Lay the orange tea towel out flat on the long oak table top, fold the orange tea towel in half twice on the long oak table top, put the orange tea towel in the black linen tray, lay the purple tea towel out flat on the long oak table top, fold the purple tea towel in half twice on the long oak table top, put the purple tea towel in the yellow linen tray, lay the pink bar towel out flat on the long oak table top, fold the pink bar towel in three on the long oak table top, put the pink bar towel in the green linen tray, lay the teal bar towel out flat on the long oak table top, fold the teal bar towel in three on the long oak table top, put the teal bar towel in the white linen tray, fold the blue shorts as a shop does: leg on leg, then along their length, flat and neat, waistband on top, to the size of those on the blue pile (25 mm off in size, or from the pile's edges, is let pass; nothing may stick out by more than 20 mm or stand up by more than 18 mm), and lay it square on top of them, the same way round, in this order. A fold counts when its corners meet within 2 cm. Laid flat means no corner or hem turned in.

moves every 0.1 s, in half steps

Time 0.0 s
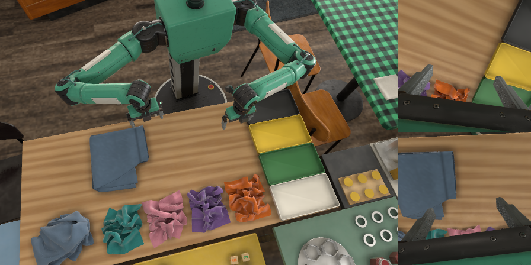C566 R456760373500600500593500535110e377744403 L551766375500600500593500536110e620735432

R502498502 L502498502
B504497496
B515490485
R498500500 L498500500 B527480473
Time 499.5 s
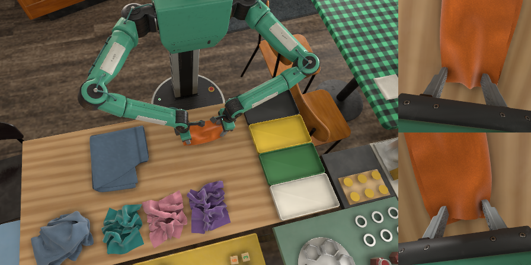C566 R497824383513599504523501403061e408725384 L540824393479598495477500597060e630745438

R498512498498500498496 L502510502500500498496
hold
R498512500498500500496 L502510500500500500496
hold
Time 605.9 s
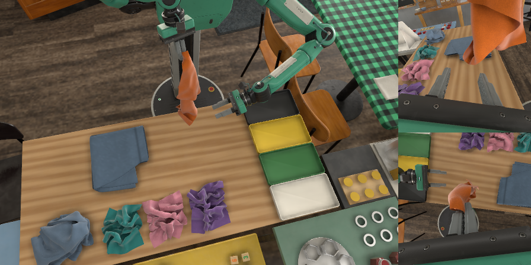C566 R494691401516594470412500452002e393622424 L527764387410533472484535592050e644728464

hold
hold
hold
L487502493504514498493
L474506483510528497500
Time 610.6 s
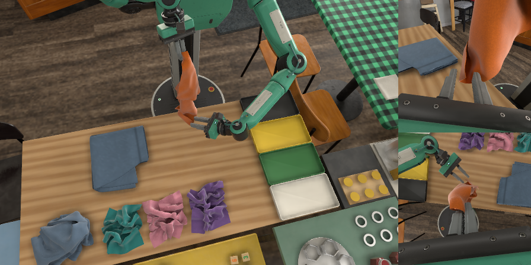C566 R493691401516594470412500452002e393622424 L503773380414536536543514589028e609733431

L477508514
L485504511
hold
hold
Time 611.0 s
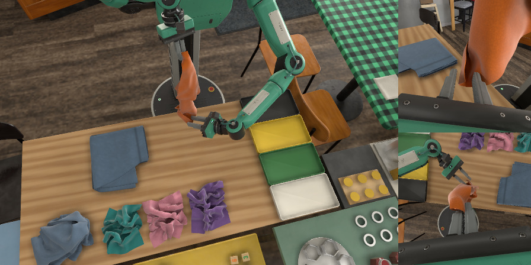C566 R493691401516594470412500452002e393622424 L500774381414536536543514589028e608735431

hold
hold
hold
L500498502500500500493
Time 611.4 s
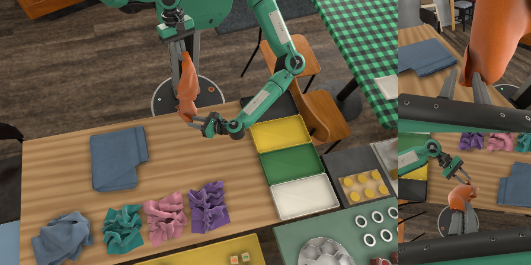C566 R493691401516594470412500452002e393622424 L500774381414536536543514589028e608735431

hold
hold
L502498502500500500493
hold
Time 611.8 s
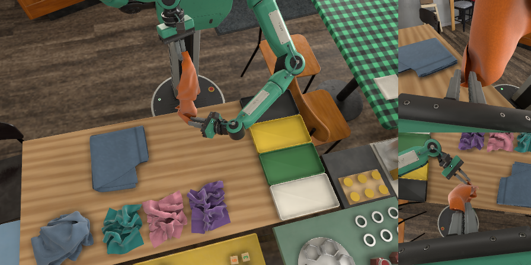C566 R493691401516594470412500452002e393622424 L500774381414536536543514589014e608735430

L502498502498500500495
hold
L500498504500500500497
hold
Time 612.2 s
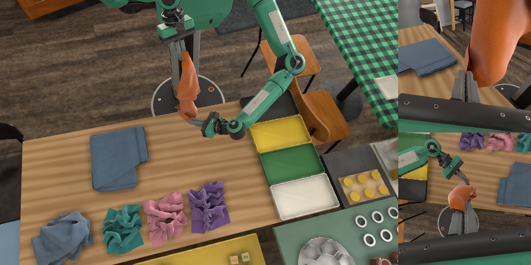C566 R493691401516594470412500452002e393622424 L500774381414536536543514589002e608734431

L500498502500500500497
hold
hold
L502498502500500500504
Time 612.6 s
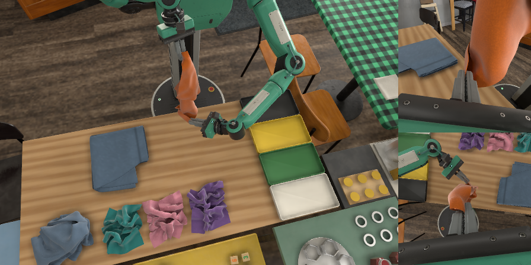C566 R493691401516594470412500452002e393622424 L500774381414536536543514589002e608734430

hold
hold
L500498504
hold
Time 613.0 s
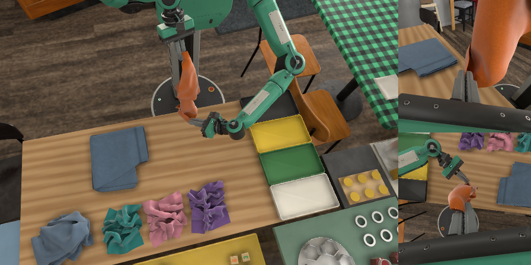C566 R493691401516594470412500452002e393622424 L500774381414536536543514589002e608734430

hold
hold
hold
hold
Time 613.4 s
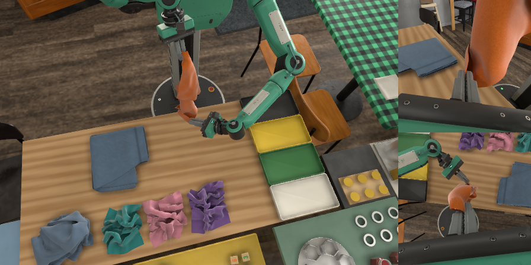C566 R493691401516594470412500452002e393622424 L500774381414536536543514589002e608734431

hold
hold
hold
hold
R492510501500488500500 L516486502e510488499
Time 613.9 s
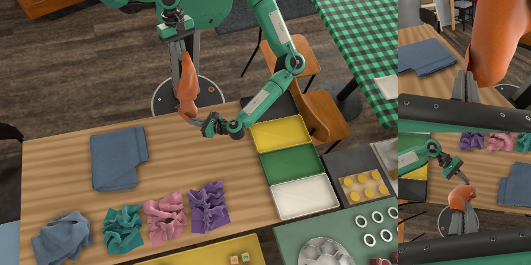C566 R493691401516594470412500452002e393622424 L500774381414536536543514589002e608734431

R482520498500476500500 L532472499e524480502
R478526498500470500500 L540464498e529480507
R478526498500470500500 L540464502e527482509
R478524498500472500500 L542464500e525480509
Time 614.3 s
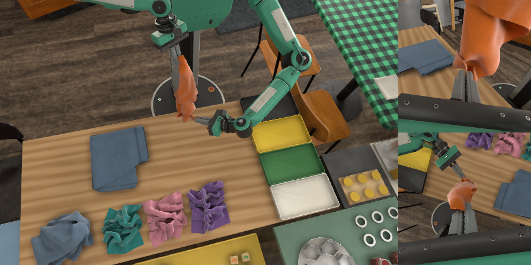C566 R489696400522594474423500436002e386630422 L508767381414537535543514589002e614730432

R476524498500472500500 L542466500
R476526498500470500500 L540466500
R480526496500470500500 L536466502500498500500
R487530493500470500500 L532464505499490494500
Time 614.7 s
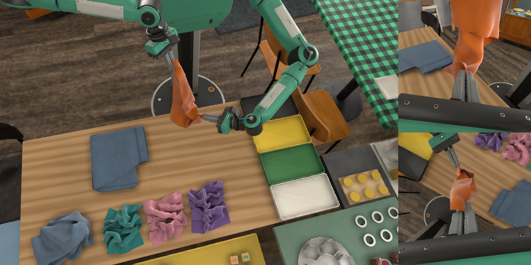C566 R484702398527594479439500421002e378640420 L516760380414537535542514590002e620726434

R493534493500468500500 L527462511497482488500
R495536491498468500500 L525460514497478486500
R493538491498468500500e487534489 L523458516499478486500
R493538491500466500500e491532489 L523456516498478484500
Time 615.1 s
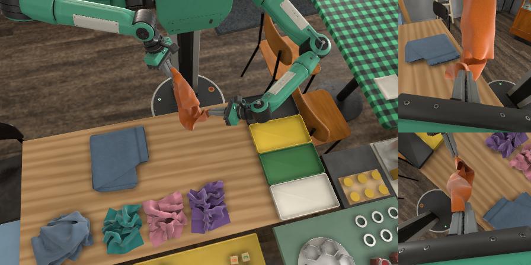C566 R482710396531594486460500409002e374648418 L521752382414546521530511595002e631717440

R493538491500466500500 L523456516498478484500
R493538491500466500500 L524458516498478484500e538438524
R493536491500468500500 L524460516498478484500
R495536491500468500500 L524460516498476484500
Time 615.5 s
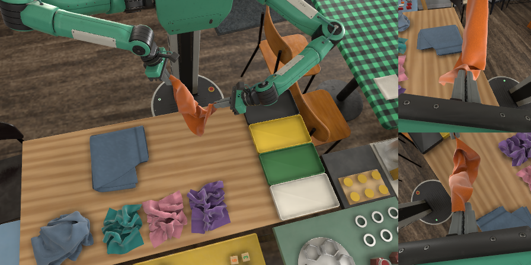C566 R481719393534594495484500401002e372655416 L527743385418557506515511598002e640704446

R495536489498468500500 L524462516497476486500
R493538489498466500500 L526460517497478486500
R491538489500466500500 L527458515500478484500
R491538489500468500500e505520486 L527456515500478484500
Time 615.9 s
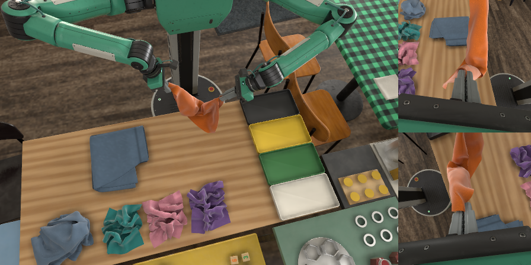C566 R479727391534594503509500400002e372662413 L532735388425565491498511599002e645691452

R491534491500470500500e505516486 L525458514498480484500
R494520497500480500500 L517474510497486490500
L506490505
R500500502
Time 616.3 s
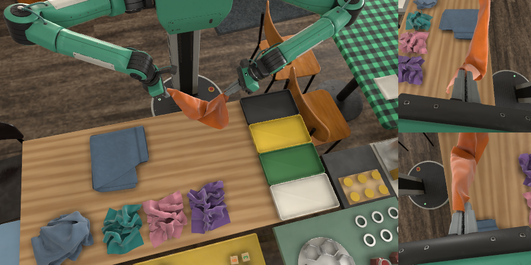C566 R478732389533594508523500403002e372664411 L536730390431571483489513599002e647683456

L500498502
hold
hold
hold
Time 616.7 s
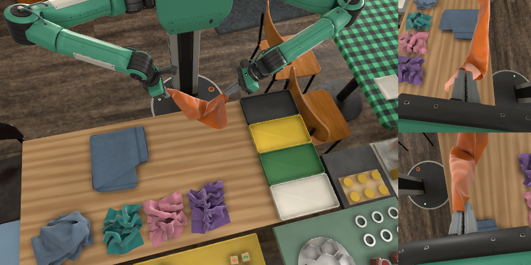C566 R478732389533594508523500403002e372664411 L536730390431571483489513599002e647683456

R502496504
hold
hold
hold
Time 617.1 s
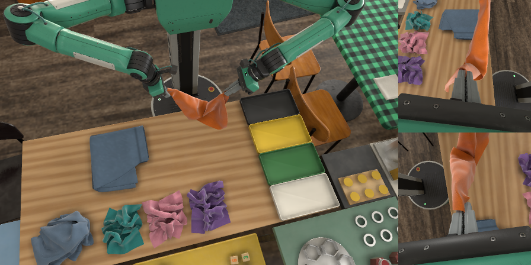C566 R478732389533594508523500403002e372664411 L536730390431571483489513599002e647683456

hold
hold
hold
hold
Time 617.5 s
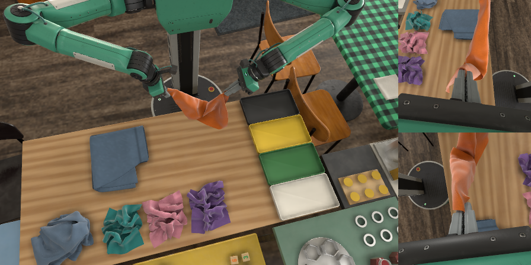C566 R478732389533594508523500403002e372664411 L536730390431571483489513599002e647683456

hold
hold
hold
R500498502500500500540
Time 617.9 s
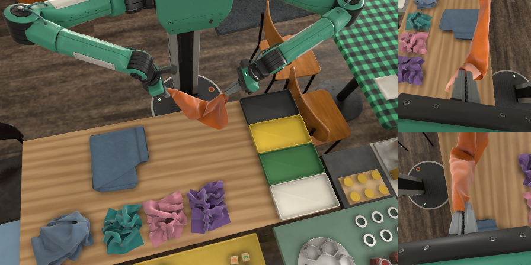C566 R478732389533594508523500403004e372664411 L536730390431571483489513599002e647683456

R500498502500500500540
R500500502500500500536
hold
R500498504
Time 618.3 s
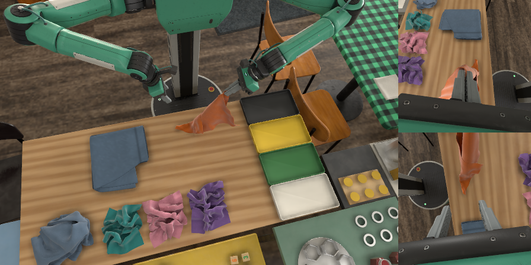C566 R478732389533594508523500403050e372664411 L536730390431571483489513599002e647683455

hold
hold
hold
hold
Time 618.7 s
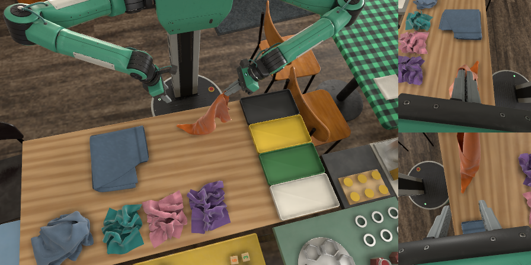C566 R478732389533594508523500403050e372664411 L536730390431571483489513599002e647683455

hold
hold
hold
hold
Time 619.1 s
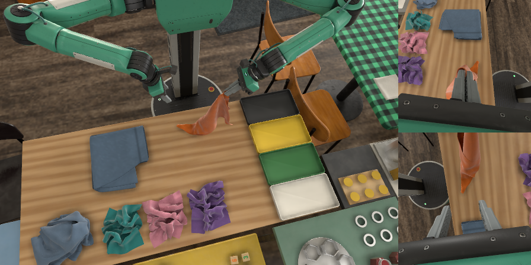C566 R478732389533594508523500403050e372664411 L536730390431571483489513599002e647683455

hold
hold
hold
R488494499501500488500 L502478504505496490500
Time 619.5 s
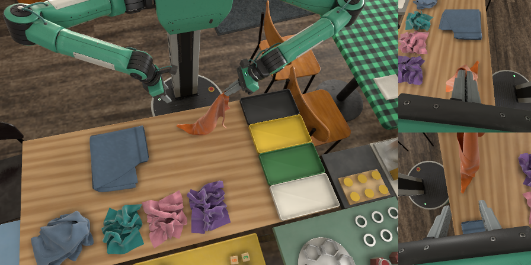C566 R478732389534594508523500403050e372664411 L536730390432571483489513599002e647683455

R475490493504500476500 L503458506510492483500
R463490492507500473500 L499450510512490477500e477434484
R461490492507500471500 L499454512512490477500e475436486
R465488492507500471500e455540550 L503454510512490479500e475442486
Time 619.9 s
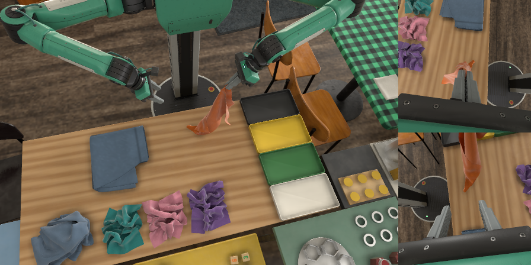C566 R470730387553584512523500403050e361674422 L536720391445582486483506598002e643670453

R469486491507500473500 L507452509512490479500e475444486
R471486491507500473500 L507452509512490479500e471444485
R471490491507500473500 L505454511512490481500
R486504495507498471500 L505456511507494489500
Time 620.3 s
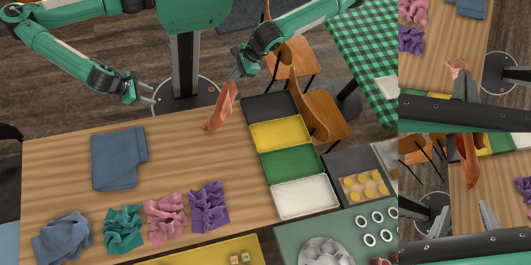C566 R464728385569570516523500403050e353682432 L537710393458590489477501597002e638659451

R508518499507498469500 L505462509
R520526500507500467500 L507466507500500500500
R518526500507502469500 L507466507
R516524500509500469500 L505464507
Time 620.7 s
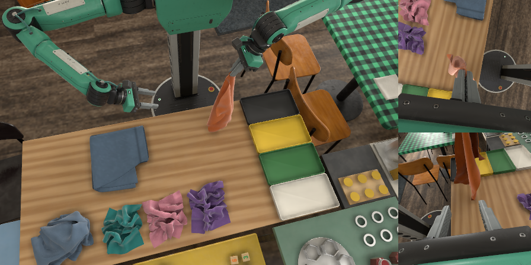C566 R467734384584551520523500403050e352687433 L538702394459591490477500597002e637655452

R516524498509500467500 L503462508
R514526497507500467500 L503462508
R514526497507500469500 L503464508
R514524497507500469500 L503464508e495482506
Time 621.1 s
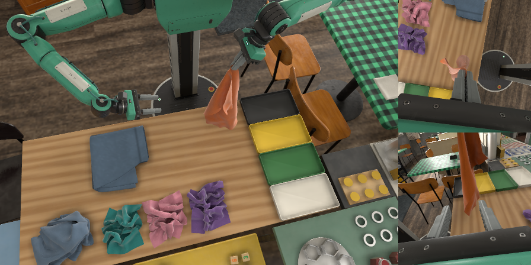C566 R470740383593528523524500403050e354692430 L538694395459591490477501597002e637653454

R514526497507500467500 L505462509
R510524497507500467500 L505464509
R511522495507500471500 L503466506
R506512497504502482500 L502478504
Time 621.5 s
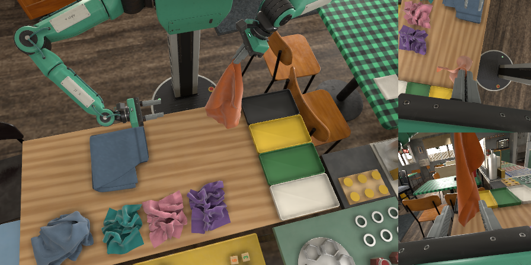C566 R472745381597505524524500403050e357698425 L539687396459591490477501597002e637649455

L502492504
hold
hold
hold
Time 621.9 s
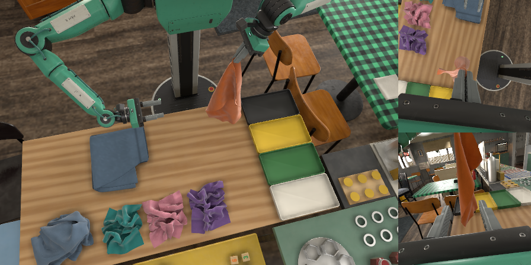C566 R472745381597504523523500403050e357699424 L539687396459591490477501597002e637649456

hold
hold
R504500502
hold
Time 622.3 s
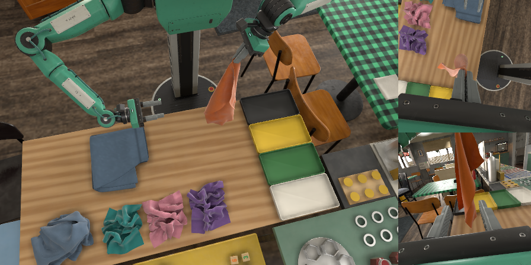C566 R472745381597504523523500403050e358699424 L539687396459591490477501597002e637649456

hold
hold
hold
hold
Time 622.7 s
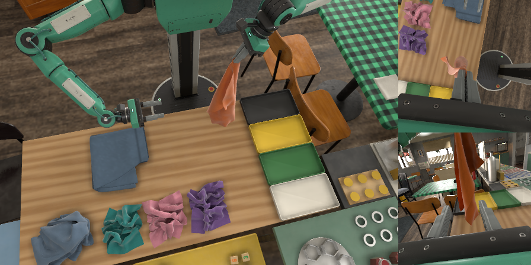C566 R473745381597504523523500403050e358700424 L539687396459591490477501597002e637649456

hold
hold
hold
hold
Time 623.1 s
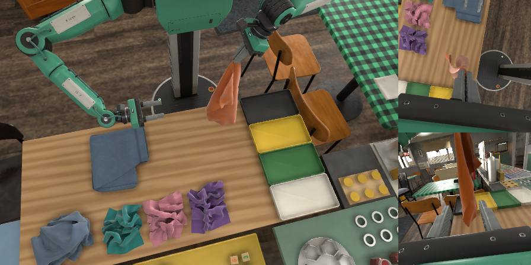C566 R473745381597504523523500403050e358700424 L539687396459591490477501597002e637649456

hold
hold
hold
hold
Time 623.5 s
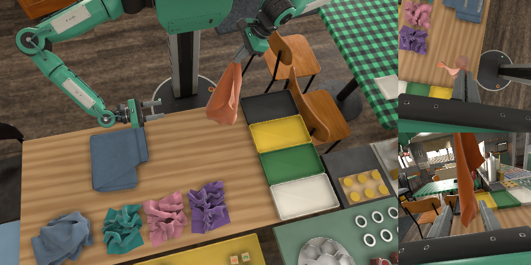C566 R473745381597504523523500403050e358700424 L539687396459591490477501597002e637649456

hold
hold
hold
hold
